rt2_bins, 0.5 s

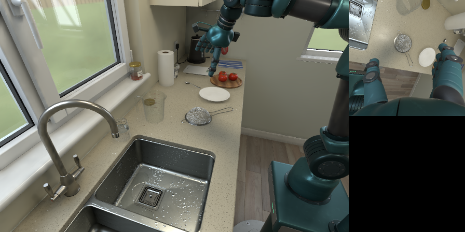R 514 -107 1269, 33 -23 -92, 36 -87 35, 126, tips 0 -76 145, 35 74 147, 12 74 147, -12 74 147, -35 74 147. Camera 402 654 1519, 26 -78 -57, -95 -32 0

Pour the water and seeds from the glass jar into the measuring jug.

0 233 166 72 143 77 109 0 128 128 128 128 128 128 128 128 128 128 128 128 128 128 128
